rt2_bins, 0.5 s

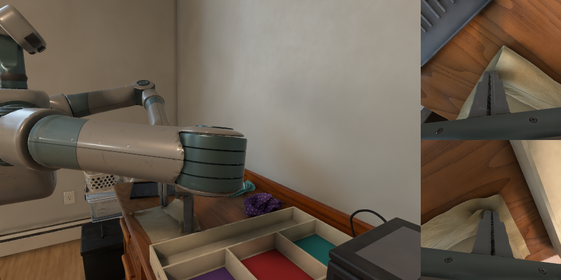R 469 -256 20, 0 0 -100, -64 -77 0, 2. L 467 -55 18, 0 0 -100, 64 -77 0, 2. Base. Camera 158 -876 423, 52 84 -18, 85 -52 2

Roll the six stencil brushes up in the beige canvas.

0 134 128 133 128 128 128 246 134 127 134 128 128 128 244 128 128 128
